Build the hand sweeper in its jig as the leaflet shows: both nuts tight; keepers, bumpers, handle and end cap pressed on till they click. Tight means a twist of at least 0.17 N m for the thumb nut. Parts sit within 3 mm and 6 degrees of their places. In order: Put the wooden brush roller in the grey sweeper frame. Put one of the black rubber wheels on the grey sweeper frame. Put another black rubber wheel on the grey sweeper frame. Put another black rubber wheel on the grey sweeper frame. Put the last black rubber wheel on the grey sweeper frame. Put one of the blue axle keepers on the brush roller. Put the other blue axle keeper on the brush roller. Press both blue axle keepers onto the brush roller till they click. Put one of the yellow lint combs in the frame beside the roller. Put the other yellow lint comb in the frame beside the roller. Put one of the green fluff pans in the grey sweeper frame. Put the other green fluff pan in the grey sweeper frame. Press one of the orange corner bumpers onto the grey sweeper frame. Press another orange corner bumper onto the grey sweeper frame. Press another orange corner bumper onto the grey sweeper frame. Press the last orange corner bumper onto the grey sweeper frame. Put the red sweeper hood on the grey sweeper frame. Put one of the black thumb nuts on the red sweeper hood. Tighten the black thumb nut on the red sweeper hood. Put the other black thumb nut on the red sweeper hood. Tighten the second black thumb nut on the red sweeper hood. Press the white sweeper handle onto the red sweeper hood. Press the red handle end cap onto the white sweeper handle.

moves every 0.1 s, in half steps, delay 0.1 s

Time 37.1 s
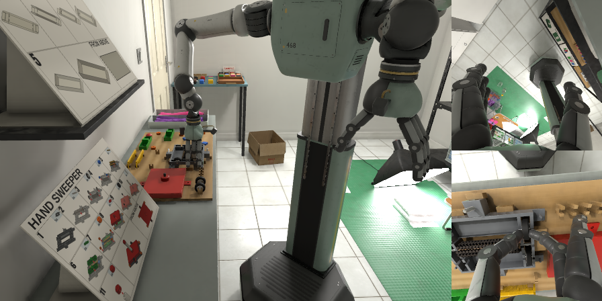C524 R466634534500600497504497400007t500486645i523584643m500510646r477585642e457512593 L573560378500600500428500569126t500576645i523426647m500426647r477426647e636451399

Rt500501500i500501500m500499500
Rt500499500m500501500
Rt500499500
Rt500499500i500499500m500500499
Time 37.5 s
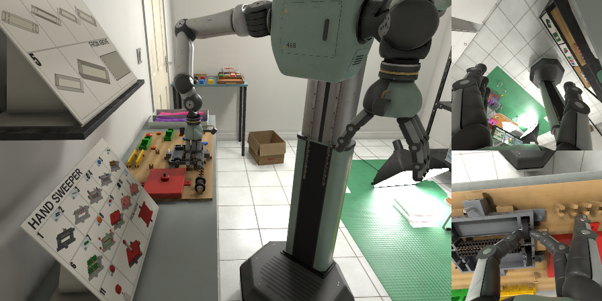C524 R466634534500600497504497400010t500485645i523584643m500512647r477585642e457512593 L573560378500600500428500569126t500576645i523426647m500426647r477426647e636451399

Rt500498500i500501500m500501500r500501499
Rt500494500i500504498m500506500r500504497
Rt500493500i500511493m500508500r500510493
Rt500495500i500510493m500506500r500512492
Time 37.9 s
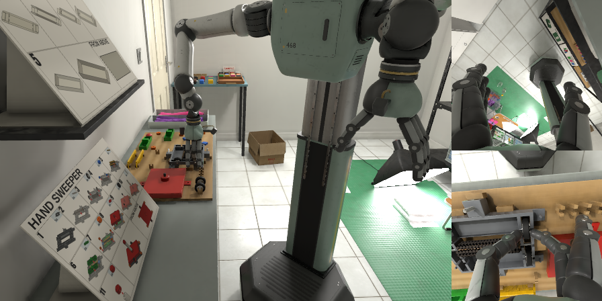C524 R466634534500600497504497400016t500481645i523587641m500515647r477587641e457512593 L573560378500600500428500569126t500576645i523426647m500426647r477426647e636451399

Rt500498500i500506495r500512491
Ri500509493r500509493
Ri500509493
hold
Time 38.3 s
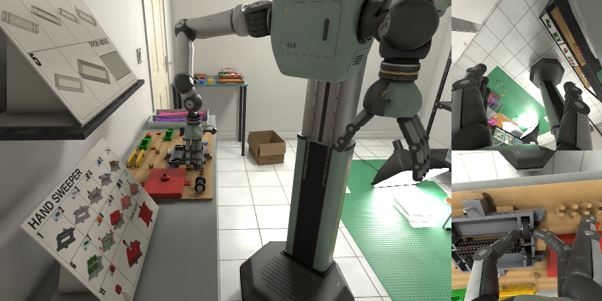C524 R466634534500600497504497400024t500478645i523594636m500519647r477599633e457512593 L573560378500600500428500569126t500576645i523426647m500426647r477426647e636451399

R501496502i500506495r500503497
R503486500
R502472499
R504462492r500503497
